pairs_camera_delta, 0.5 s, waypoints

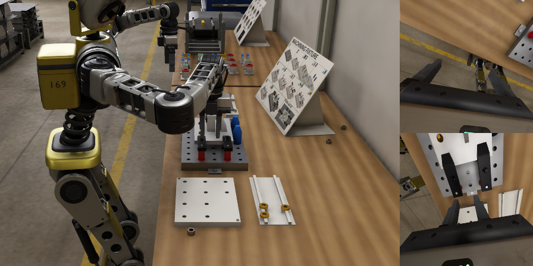R 31 2 1390, -1 91 41, 100 0 3, 34. L -119 -270 1841, -2 91 41, 21 40 -89, 110. Base. Camera 690, 2 -91 -41

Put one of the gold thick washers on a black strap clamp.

R: position x=+92 y=+74 z=-165 rotation rx=-0.2 ry=+0.0 rz=+0.0 | L: position x=+0 y=+0 z=+0 rotation rx=+0.1 ry=+0.0 rz=+0.0 | base forward=+0 left=+0 turn_left=+0.0
